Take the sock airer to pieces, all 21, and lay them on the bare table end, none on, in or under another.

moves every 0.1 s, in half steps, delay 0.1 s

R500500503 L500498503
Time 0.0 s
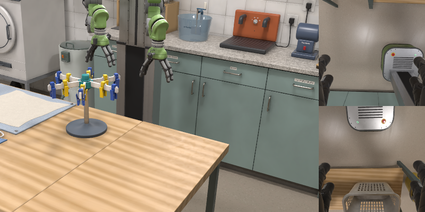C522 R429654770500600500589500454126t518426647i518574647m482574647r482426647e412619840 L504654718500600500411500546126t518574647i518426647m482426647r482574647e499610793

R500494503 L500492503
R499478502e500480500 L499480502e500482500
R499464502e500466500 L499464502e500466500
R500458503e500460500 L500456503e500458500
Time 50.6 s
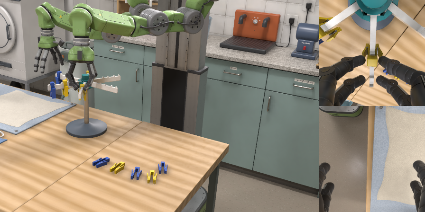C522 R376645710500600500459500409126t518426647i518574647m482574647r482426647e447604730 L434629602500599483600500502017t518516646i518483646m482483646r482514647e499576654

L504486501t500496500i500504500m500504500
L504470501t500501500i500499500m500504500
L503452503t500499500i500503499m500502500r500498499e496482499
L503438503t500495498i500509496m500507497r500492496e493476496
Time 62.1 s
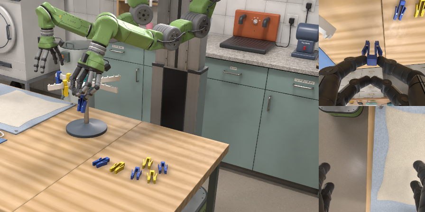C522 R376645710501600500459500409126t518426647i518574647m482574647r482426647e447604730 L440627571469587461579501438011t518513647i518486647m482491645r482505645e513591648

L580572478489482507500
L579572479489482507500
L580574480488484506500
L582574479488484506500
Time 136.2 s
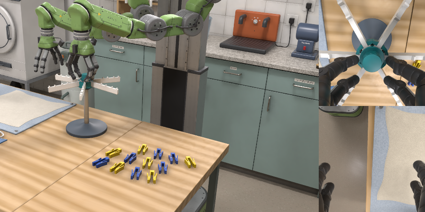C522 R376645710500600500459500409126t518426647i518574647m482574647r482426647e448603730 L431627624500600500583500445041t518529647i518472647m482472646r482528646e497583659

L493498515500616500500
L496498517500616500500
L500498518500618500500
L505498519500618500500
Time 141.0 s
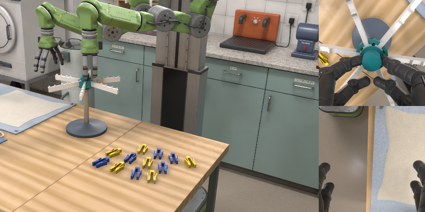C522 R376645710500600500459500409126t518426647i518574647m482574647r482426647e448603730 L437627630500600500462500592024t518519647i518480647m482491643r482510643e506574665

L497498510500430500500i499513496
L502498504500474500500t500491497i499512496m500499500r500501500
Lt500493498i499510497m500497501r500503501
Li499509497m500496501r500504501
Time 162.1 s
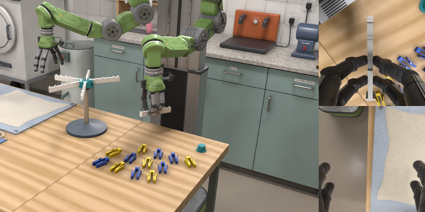C522 R376644710501600500459500409126t518426647i518574647m482574647r482426647e448602730 L504655606504600503555501416003t518506647i518488647m482488646r482508646e543595669

L606566468500442497500
L590572472498452499500
L566580479498464499500
L539574490498480499500
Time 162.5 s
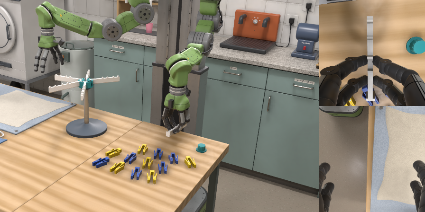C522 R376644710500600500459500409126t518426647i518574647m482574647r482426647e448602730 L526669599502600505584501445003t518506647i518488647m482488646r482508646e548600669

L514554496
L502530501
hold
hold
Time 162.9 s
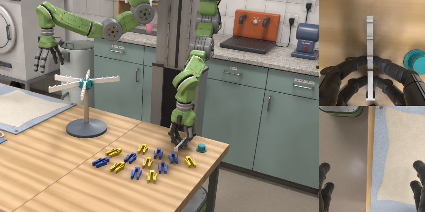C522 R376644710500600500459500409126t518426647i518574647m482574647r482426647e448602730 L531681597502600505588500453003t518506647i518488647m482488646r482508646e549604667

hold
Lt500492497i500513495m500511496r500490496
L499502502t500496498i500506498m500505498r500496498
L499500502t500501500i500499500m500499500r500501500
Lt500501500
Lt500501500i500498500m500498500r500501500
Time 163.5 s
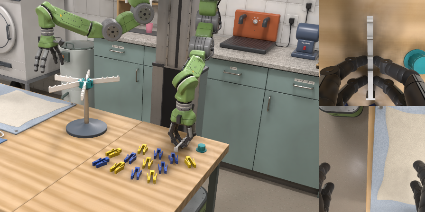C522 R376644710500600500459500409126t518426647i518574647m482574647r482426647e448602730 L531681597502600505588500453006t518508647i518486647m482487646r482509646e549604667

L499494502t500502500i500498500m500498500r500502500
L499472502t500505500i500496500m500496500r500504500
L495450503500502500500t500512500i500491500m500490500r500510500
L475430508500510500500t500512500i500491500m500490500r500511500
L451420512500518500500i500495499m500494500
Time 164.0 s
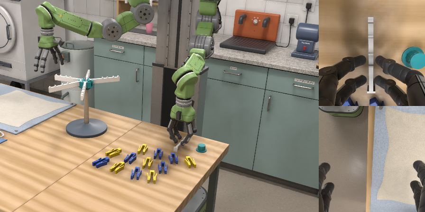C522 R376644710500600500459500409126t518426647i518574647m482574647r482426647e448602730 L529674598503600505588500452022t518517647i518480647m482480647r482516646e549601669

L431422516500528500500i500499499m500499500
L414432520500534500500i500501500r500502500
L407436519500536503500
L407436519500536503500
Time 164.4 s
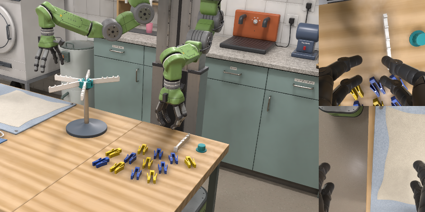C522 R376644710500600500459500409126t518426647i518574647m482574647r482426647e448602730 L516660601503600503578499437029t518522647i518477646m482477647r482522646e546597669

L408438521502536501500
L407438522502536501500
L408436521500536503500
L408436521500534503500
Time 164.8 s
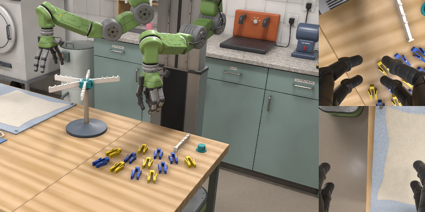C522 R376644710500600500459500409126t518426647i518574647m482574647r482426647e448602730 L496647605504600502558500419029t518523647i518478647m482477646r482522647e539591666

L408438521500534503500
L410438522500536503500
L410440522499536502500
L407440522500536503500e437466482
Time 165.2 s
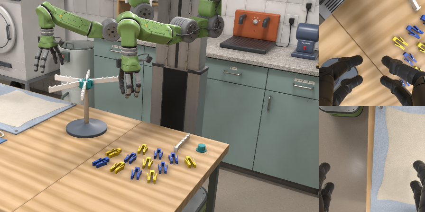C522 R376644710500600500459500409126t518426647i518574647m482574647r482426647e448602730 L473632610503600501532500405029t518523647i518478647m482477646r482522647e525581662

L406446527502536501500e436466484
L405452531500538503500e436466489
L407462535500540503500e438468496
L409472539500540503500e438474501
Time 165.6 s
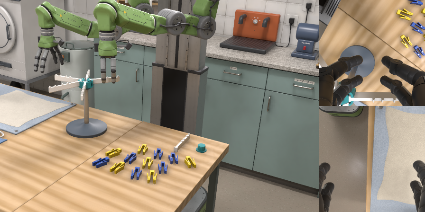C522 R376644710500600500459500409126t518426647i518574647m482574647r482426647e448602730 L452622615502600500505500400029t518523647i518478647m482477646r482522647e511574659

Re498500499 L409482545499538504500e436484502
L411494549499538504500
L415506554500538503500
L418518557500538503500
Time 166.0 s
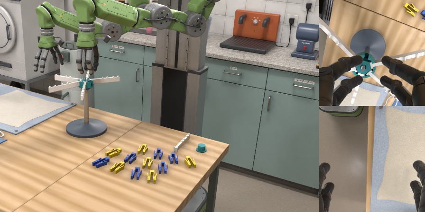C522 R376644710500600500459500409126t518426647i518574647m482574647r482426647e448602730 L435619624502600500479500402029t518523647i518478647m482477646r482522647e501571660

L430526554499534504500
L445528545499526504500
L471518526499514504500
L494506508
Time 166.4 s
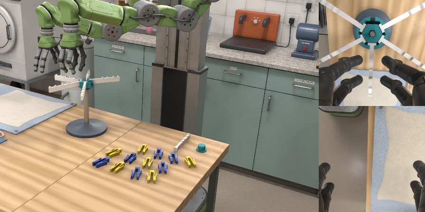C522 R376644710500600500459500409126t518426647i518574647m482574647r482426647e448602730 L419624635502600500456501410029t518523647i518478647m482477646r482522647e490569664

L504502501500500503500
hold
hold
L504526498500498500500t500496500i500503500m500503500r500497500
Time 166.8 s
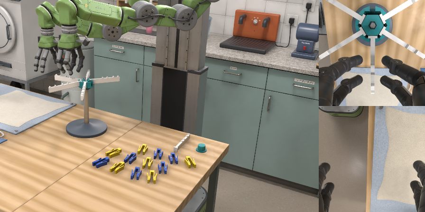C522 R376644710500600500459500409126t518426647i518574647m482574647r482426647e448602730 L417624636500600500454500411029t518523647i518478647m482477646r482522647e489570664

L504548498500494500500t500494500i500505500m500505500r500495500
L504548498t500494500i500505500
L504530498t500494500i500506500m500505500r500495500
L506514499t500494500i500506500m500505500r500495500
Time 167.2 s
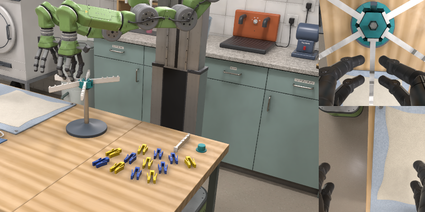C522 R376644710501600500459500409126t518426647i518574647m482574647r482426647e448602730 L417632636501600500456501410019t518517647i518482647m482481647r482518647e489574664

L504504501t500494500i500506500m500505500r500495500
Lt500494500i500506500m500505500r500495500
Lt500494500i500506500m500505500r500495500
Lt500499499i500501499m500505500r500495500
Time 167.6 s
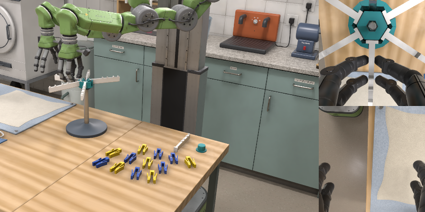C522 R376644710500600500459500409126t518426647i518574647m482574647r482426647e448602730 L417634635500600500456500410006t518510648i518488647m482487647r482512647e489575664

Lm500501500r500495500
L504492501502500504500t500496498i500504498m500502499r500499499
L504482501504500511500t500490497i500512496m500509496r500492496
L507466501504500511500t500486495i500519493m500517492r500486493
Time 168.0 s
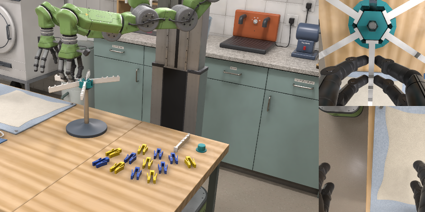C522 R376645710501600500459500409126t518426647i518574647m482574647r482426647e448602730 L417633635498600501456500410005t518509647i518488647m482488647r482510647e491576664

L507452501504500508500t500484492i500523489m500521489r500481490
L504444501m500520490
L502446501m500519491
L502464501t500485493r500482491
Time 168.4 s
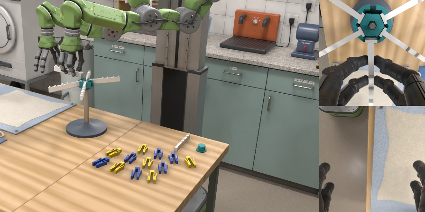C522 R376644710500600500459500409126t518426647i518574647m482574647r482426647e448602730 L418623635493600503456499410002t518507647i518489647m482490646r482508646e493572663

hold
hold
L504498501
hold
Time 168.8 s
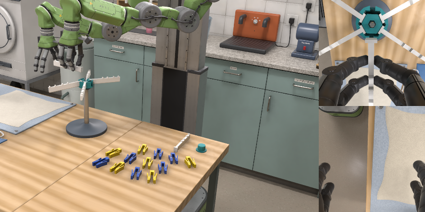C522 R376644710500600500459500409126t518426647i518574647m482574647r482426647e448602730 L417621635493600503456500410002t518508647i518489647m482490646r482508646e492571663

hold
L535492492500490500500t500486493i500520490m500518492r500484492
L565486481500478500500t500487494i500519491m500516493r500485493
L590484472502470501500i500518492r500486494
L603482468502466501500t500488495m500515494
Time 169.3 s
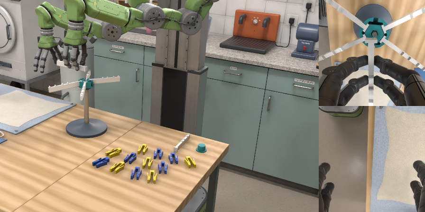C522 R376645710501600500459500409126t518426647i518574647m482574647r482426647e448602730 L424619633493600502463499407002t518508647i518489647m482490646r482509646e497573663

L610488466501462498500i500517492m500514494r500487494
Re498498499 L606496468500462497500e569518504
L604506471500462497500t500488495i500517493e568520509
L601512471501462498500t500489495i500516493r500487495e566520510
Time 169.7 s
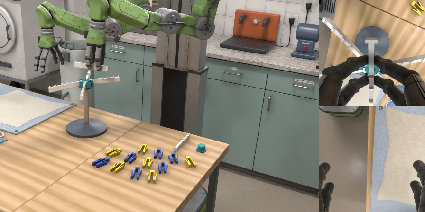C522 R376644710501600500459500409126t518426647i518574647m482574647r482426647e448602730 L445617626491600500489499401003t518508647i518489647m482490646r482509646e514577665

L600520473503462497500r500488495
L600530476503460497500
L599538477501460498500m500513495
L595546479500462497500
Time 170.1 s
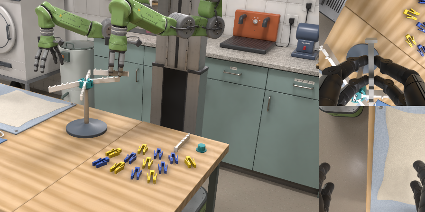C522 R376644710501600500459500409126t518426647i518574647m482574647r482426647e448602730 L466621620492600499517500401003t518508647i518489647m482490646r482509646e528582668

L592554482500462497500
L588562484501462498500
L584570486500462500500
L583574487498464499500
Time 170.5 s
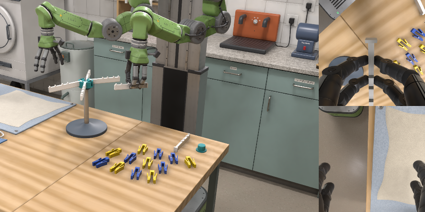C522 R376644710501600500459500409126t518426647i518574647m482574647r482426647e448602730 L485632616493600497544501410003t518508647i518489647m482490647r482509646e540589673

L580576490498464499500
L577578491500464500500
L577578491500464500500
L578576489498464499500
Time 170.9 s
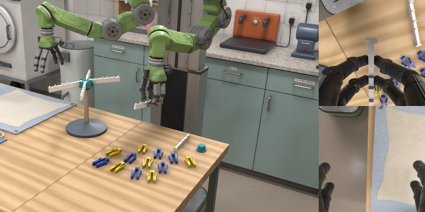C522 R376644710500600500459500409126t518426647i518574647m482574647r482426647e448602730 L502649613494600495567501425003t518508647i518489647m482490647r482509646e549596680

L578578489498464499500
L573578490498466499500
L558584493498474499500
L541588494500482500500
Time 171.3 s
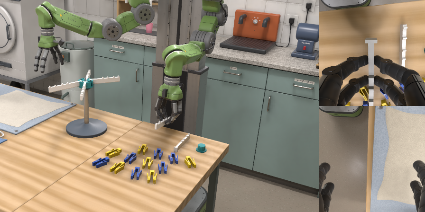C522 R376644710500600500459500409126t518426647i518574647m482574647r482426647e448602730 L518666611496600494584500445003t518508647i518489647m482490647r482509646e553602684

L523572498500490500500
L507550501497496500500
L502524501
Le502540504
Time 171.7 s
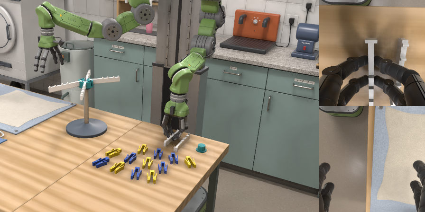C522 R376644710500600500459500409126t518426647i518574647m482574647r482426647e448602730 L523682610496600494588501453003t518508647i518489647m482490647r482509646e553607685

hold
hold
R503502500 L500508503t500491496i500512495m500510496r500490496
Lt500497499i500504499m500504499r500497499
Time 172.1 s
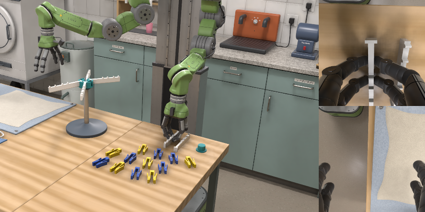C522 R376644710500600500459500409126t518426647i518574647m482574647r482426647e448602730 L523682610496600493588500453003t518508647i518489647m482490647r482509646e553607685

L500506503t500501500i500499500m500499500r500501500
L502504501t500501500i500499500m500499500r500501500
L503504503t500502500i500498500m500498500r500502500
L503500503t500503500i500497500m500498499
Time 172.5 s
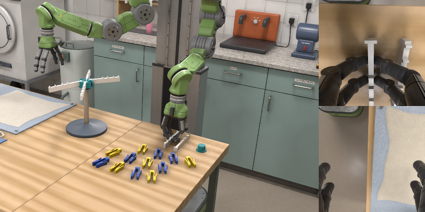C522 R376645710500600500459500409126t518426647i518574647m482574647r482426647e448602730 L523682610496600493588500453005t518509647i518488647m482488647r482511647e553607685

L500482503t500508500i500494500m500495499r500505499
L497458500500500500500t500515500i500488500m500490500r500511500
L483434499500496500500t500512500i500491500
L463420498500494500500t500506500i500495500
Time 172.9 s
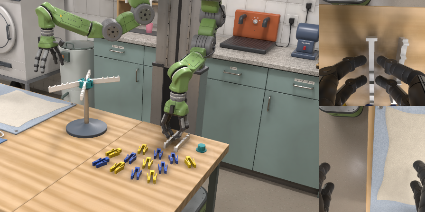C522 R376645710500600500459500409126t518426647i518574647m482574647r482426647e448602730 L522676610496600493589500454025t518520647i518480647m482481647r482518646e553605685

L441422496503490500500i500499500
L424430495503486500500t500499500
R500500500 L417436494503484500500
L417436491503484500500e460478454
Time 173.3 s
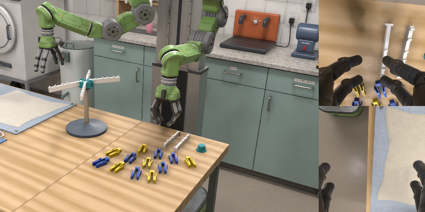C522 R376645710500600500459500409126t518426647i518574647m482574647r482426647e448602730 L511662609497600493592500460031t518523647i518477647m482477647r482522647e550600681

L417436491504484501500e454478452
L417436494504484501500e451472455
L419436496503486500500e447464457
L419438496503486500500e446456459
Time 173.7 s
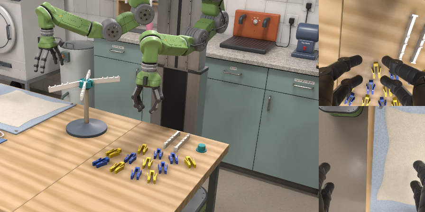C522 R376645710500600500459500409126t518426647i518574647m482574647r482426647e448602730 L493649607499600495596500472030t518523647i518477647m482477647r482522647e541595671

L417440494502484501500
L416442496502484501500
L413444499502484501500
L412448500502484501500
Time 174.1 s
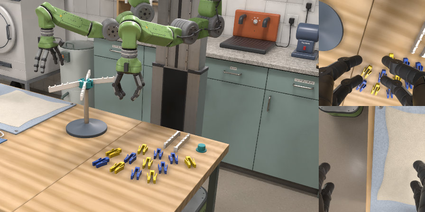C522 R376645710500600500459500409126t518426647i518574647m482574647r482426647e448602730 L475636606500600497599500483030t518523647i518477647m482477647r482522647e529585663

L409454504503482503500
L407460507503482503500e429460470
L403470511502482501500e425470475
L405480515502484501500
